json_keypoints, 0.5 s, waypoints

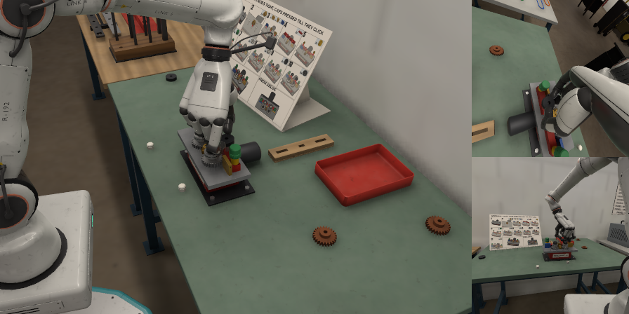R 517 146 114, 13 14 -98, -49 -85 -18, 15, tips 24 41 155, 25 91 156, 9 64 89, -14 61 79, -31 60 72. Base. Camera 358 -676 755, 17 75 -64, 98 -22 0
{"arm": {"points": [501.2, 129.9, 232.1, 525.1, 160.9, 117.4, 508.0, 131.5, 111.1], "thumb": [23.6, 41.5, 154.7], "index": [24.5, 91.1, 156.0], "middle": [9.3, 63.6, 88.5], "ring": [-14.4, 61.2, 79.2], "little": [-31.4, 59.8, 72.0]}, "base": [0.0, 0.0, 0.000]}

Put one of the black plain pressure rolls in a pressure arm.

{"arm": {"points": [502.1, 126.8, 229.7, 522.4, 151.2, 113.6, 512.5, 134.2, 110.0], "thumb": [24.5, 50.0, 151.2], "index": [26.4, 82.6, 152.7], "middle": [9.3, 63.6, 88.4], "ring": [-14.9, 61.0, 79.6], "little": [-30.3, 58.8, 72.7]}, "base": [0.0, 0.2, 0.001]}
